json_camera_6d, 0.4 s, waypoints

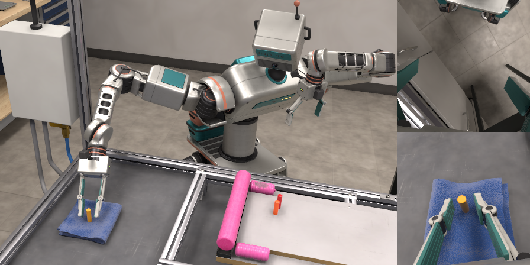R -350 253 1500, -5 95 -30, -100 -5 1, 38. L 410 -50 1854, -10 80 59, 85 -24 47, 144. Camera 1831, 4 -86 -51
{"right": {"position": [-0.350, 0.253, 1.500], "rotation": [0.006, -0.302, -0.953, -0.999, -0.051, 0.009], "gripper": 0.038}, "left": {"position": [0.410, -0.050, 1.854], "rotation": [-0.517, -0.550, 0.656, 0.850, -0.240, 0.469], "gripper": 0.144}}

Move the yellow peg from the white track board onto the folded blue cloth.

{"right": {"position": [-0.349, 0.242, 1.498], "rotation": [0.012, -0.293, -0.956, -0.999, -0.043, 0.001], "gripper": 0.043}, "left": {"position": [0.410, -0.050, 1.854], "rotation": [-0.518, -0.552, 0.654, 0.850, -0.241, 0.469], "gripper": 0.144}}
